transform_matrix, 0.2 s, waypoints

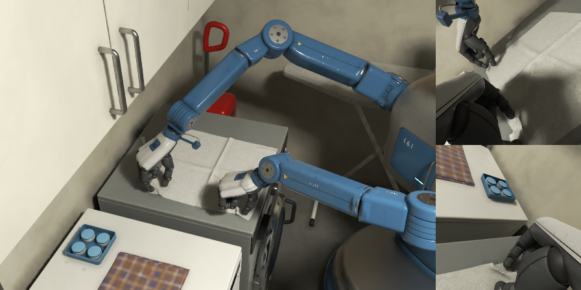R 948 -412 874, -1 1 -100, 100 0 -1, 14, tips 21 41 177, 23 91 178, 8 62 106, -14 57 93, -31 56 85. L 752 -187 878, 1 -1 -100, -63 78 -1, 23, tips 21 -35 177, 29 -97 178, 3 -62 105, -14 -57 94, -30 -56 84. Camera 1300 740 2044, -35 -68 -64, -89 46 0
right matrix: -0.004 1.000 -0.008 0.948 1.000 0.004 0.007 -0.412 0.007 -0.008 -1.000 0.874; gripper: 0.014; thumb: 0.021 0.041 0.177; index: 0.023 0.091 0.178; middle: 0.008 0.062 0.106; ring: -0.014 0.057 0.093; little: -0.031 0.056 0.085
left matrix: -0.777 -0.630 0.008 0.752 -0.630 0.776 -0.007 -0.187 -0.002 -0.010 -1.000 0.878; gripper: 0.023; thumb: 0.021 -0.035 0.177; index: 0.029 -0.097 0.178; middle: 0.003 -0.062 0.105; ring: -0.014 -0.057 0.094; little: -0.030 -0.056 0.084

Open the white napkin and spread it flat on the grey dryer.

right matrix: -0.005 1.000 -0.008 0.948 1.000 0.005 0.007 -0.412 0.007 -0.008 -1.000 0.873; gripper: 0.015; thumb: 0.022 0.041 0.176; index: 0.023 0.092 0.178; middle: 0.009 0.062 0.106; ring: -0.014 0.057 0.094; little: -0.030 0.056 0.085
left matrix: -0.776 -0.630 0.008 0.752 -0.630 0.776 -0.007 -0.188 -0.002 -0.010 -1.000 0.877; index: 0.029 -0.097 0.177; middle: 0.002 -0.062 0.105
